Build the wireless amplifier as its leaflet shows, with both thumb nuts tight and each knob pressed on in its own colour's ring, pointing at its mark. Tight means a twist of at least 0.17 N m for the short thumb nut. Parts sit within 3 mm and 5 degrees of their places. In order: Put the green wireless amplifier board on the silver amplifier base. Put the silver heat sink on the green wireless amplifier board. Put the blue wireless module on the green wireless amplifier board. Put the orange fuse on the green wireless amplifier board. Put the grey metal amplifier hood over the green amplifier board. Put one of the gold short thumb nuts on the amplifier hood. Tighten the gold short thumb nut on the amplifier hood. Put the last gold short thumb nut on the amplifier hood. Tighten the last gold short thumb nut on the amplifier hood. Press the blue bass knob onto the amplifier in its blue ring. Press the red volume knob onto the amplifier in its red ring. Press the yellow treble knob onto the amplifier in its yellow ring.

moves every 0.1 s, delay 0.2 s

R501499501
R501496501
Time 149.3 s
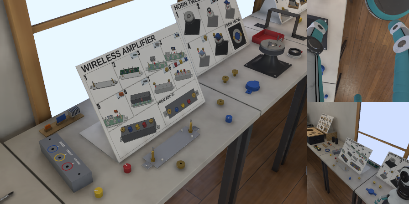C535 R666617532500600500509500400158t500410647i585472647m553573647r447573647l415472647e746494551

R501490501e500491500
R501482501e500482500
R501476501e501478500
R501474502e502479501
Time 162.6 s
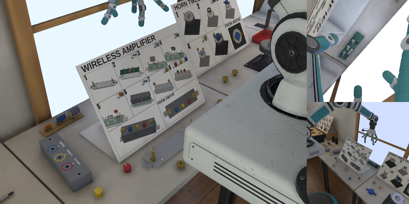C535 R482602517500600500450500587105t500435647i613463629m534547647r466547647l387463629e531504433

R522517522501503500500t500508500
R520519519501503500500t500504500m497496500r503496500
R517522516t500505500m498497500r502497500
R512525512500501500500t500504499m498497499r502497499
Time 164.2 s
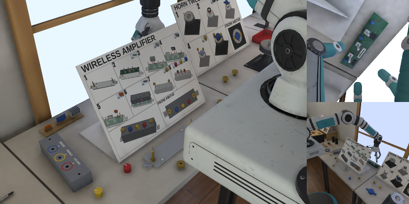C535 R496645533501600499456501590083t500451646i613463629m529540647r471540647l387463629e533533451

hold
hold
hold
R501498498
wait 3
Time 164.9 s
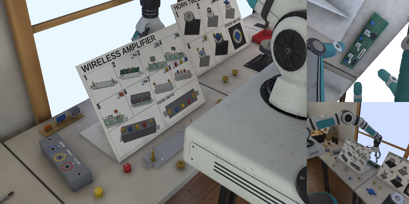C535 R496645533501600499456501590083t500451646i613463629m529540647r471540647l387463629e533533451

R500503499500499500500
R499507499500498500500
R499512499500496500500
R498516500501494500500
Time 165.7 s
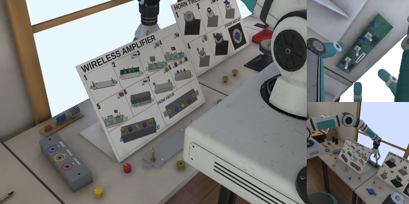C535 R495653533501600500447500585083t500451646i613463629m529540647r471540647l387464629e532538453

R500519498500488500500t500503499i499500500m498497499r502497499l501500500
R500519499500490501500t500501500m499498500r501498500
R500518500501494501500t500502500m499498500r501498500
R501517499t500500501i501499499m501500500r499500500l499499499
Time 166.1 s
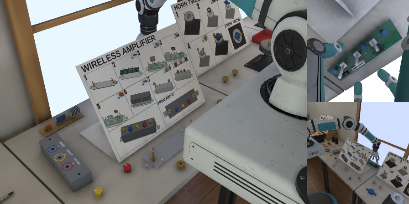C535 R495662533501600499432501573080t500452646i613464630m528539647r472539647l387464630e531545454

R501513499i501500500l499500500
R500509499i501500500m500501500r500501500l499500500
R500504499
R501500499500500500500
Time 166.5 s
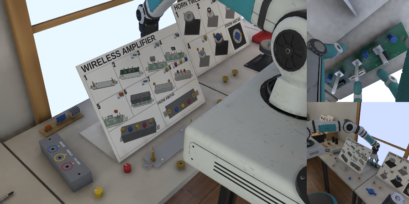C535 R495670533500600500428500569078t500453647i613463629m528538646r472538646l387463629e530551455

hold
hold
R499500500t500502500m499498500r501498500
R498502500t500503499
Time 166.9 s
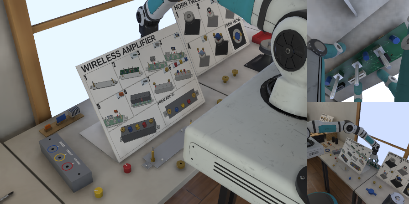C535 R495671533500600500428500569079t500453647i613463629m527539647r473539647l387463629e530553455

R498503499t500509498i498501502m496494499r504494499l502501502
R498502499500499500500t500503500i499500500m499498500r501498500l501500500
R499501500t500503500m498497500r502497500
Rt500498501i501499499m500500501r500500501l499499499
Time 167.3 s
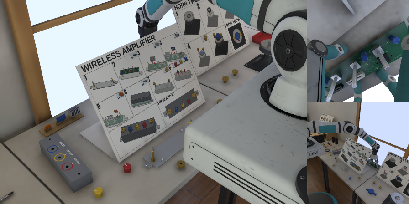C535 R494672533500600500428500569069t500458646i612464630m525535646r475535646l388464630e530554455

hold
Rt500501500m499499500r501499500
Rt500505500m497497500r503496500
Rm497496500
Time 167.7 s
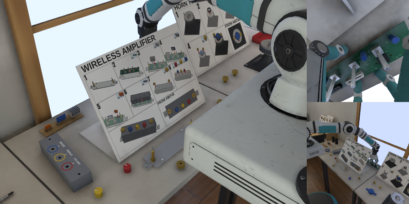C535 R493673533500600500427500569068t500458646i613463629m525534647r475534647l387463629e530555455

Rt500504500m497496500r503496500
Rt500505500m497496500r503496500
Rm497496500r503496500
Rt500499500m497496500r501498500
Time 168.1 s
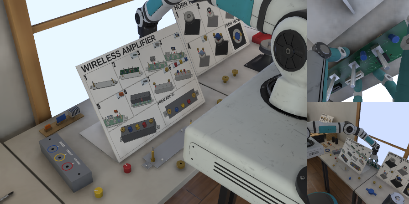C535 R493673533500600500427500569059t500463646i613463629m522531647r478531647l387463629e530555455

Rt500504499m498497499r502497499
Rt500511496i497501502m495493497r505493497l503501502
Rt500517493i494502505m493489495r508489495l506502505
Rt500517493i494502505m493489495r508488495l506502505
Ri494502505m493489495r507488495l506502505
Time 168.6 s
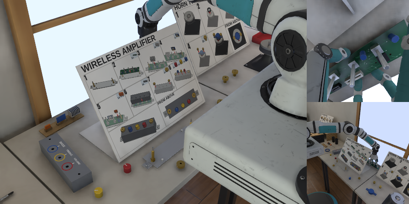C535 R493673533500600500428500569054t500465646i610464631m520529646r480529646l390464631e530555455

R500498499t500506499i494502505m494490497r505492497l506502505
Ri494503505m495490496r506492496l506502505
Ri494503505m495489496l506502505
Rt500507498i494503504m495489495r506491496
Ri494503504m495488495
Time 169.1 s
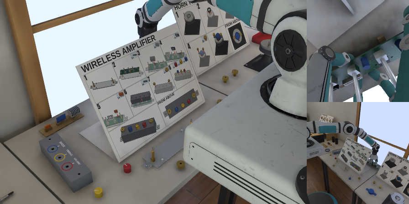C535 R494673533500600500428500569037t500476643i605465636m515524645r485523644l393465634e530555455

Rt500505498i496502503m496491497r504493497l504502503
Rt500500499i500500501m500499500r500499500l501500500
Rt500495502i502499499m502506502r496506503l498499498
Ri503499498r496506502l499499499
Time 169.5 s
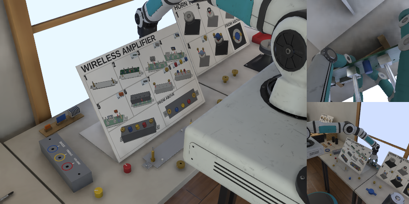C535 R493673533501600500427500569025t500481642i600467639m513518643r489517642l396466637e530555455

Rt500497501r498504501l498499499
Rm501501500
Rm501501500
Rt500498500m501502500r499502500
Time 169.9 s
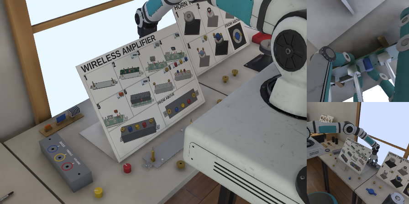C535 R493673533501600500427500569036t500476644i603466638m515524645r485522644l394465635e530555455

hold
Rt500498500m501501500
Rm501501500r499501500
Rt500498500m502502500r499502500
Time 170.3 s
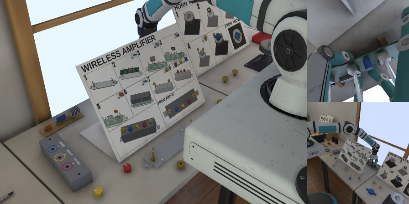C535 R493673533500600500428500569041t500474643i603466637m516525645r484524644l393465634e530555455

hold
Rm501501500
Rt500499500r499501500
Rt500494501i504499497m502502500r497503501l498500498
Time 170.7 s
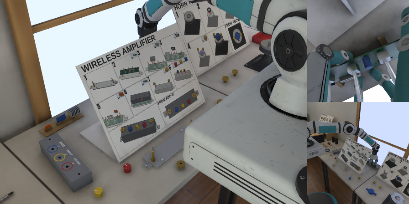C535 R493673533500600500428500569045t500471644i603466637m518527645r483526644l393465635e530555455

Rt500491503i507498494m503503501r496504502l496499496
Rt500490503m504503501r496504502
Rt500492502m504503501r496503501l494499495
Rt500494501i504499496m504503501r497503501
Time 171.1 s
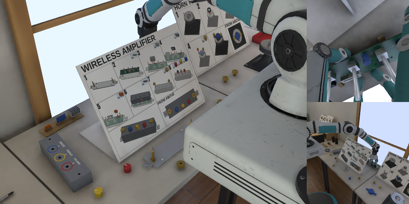C535 R493673533500600500428500569052t500466645i607465634m519529645r481528645l394465635e530555455

Rt500495501l494499495
Rt500494500i503499498m503503500r497504500l497499497
Rt500495500m503504500r497504500
Ri504499496r497504500
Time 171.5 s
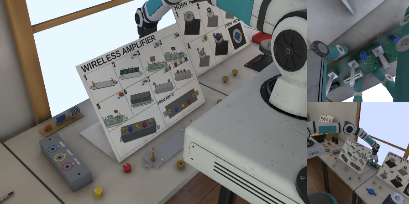C535 R493673533500600500428500569064t500457647i608465634m523532646r478531646l388464630e530555455

Rt500499500i504499496m503505501r496505501
Rt500499500i503499497m503505501r496506501
Rm504506501r495506501
Rt500497500m505507500r494507500
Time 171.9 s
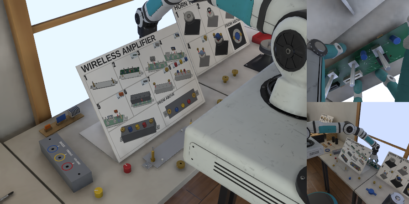C535 R493673533500600500428500569073t500453647i612464630m526535646r474535646l387464629e530555455

Rt500498500m505506500r495506500
Rm504505500r496505500
R501499499t500499500m502504500r498504500
R501497499m501502500
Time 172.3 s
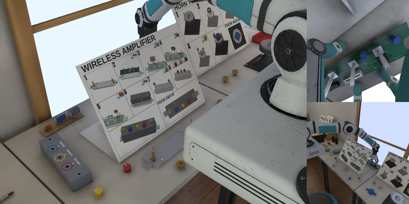C535 R493673533500600500427500569085t500451647i612463629m530542647r469542647l387464629e530555455

R500494499t500497500m501502500r498503500
R500489499t500498500m499499500r501499500
R501486498t500497500m500499500r501499500
R502484498500502500500
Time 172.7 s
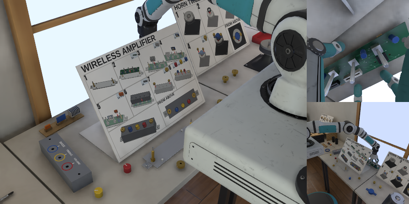C535 R493671533500600500428500569091t500449647i612463629m532544647r467545647l387464629e530554455

R502484498500504500500t500497500m501500500
R502487498500507500500
R502490498500511500500t500498500m501501500r499500500
R502491498500513500500t500498500m501502500r499501500
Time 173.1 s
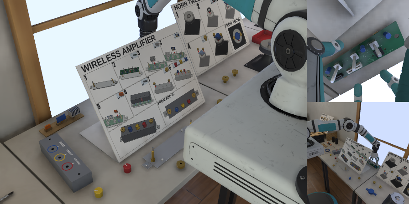C535 R494665533500600500430500571091t500447647i612463629m532543647r468544647l387464629e530548454

R502491498500513500500
R503491498500513500500t500498500m501502500r499502500
R503491497500513500500
R502492497500511500500t500498500m501502500r499502500
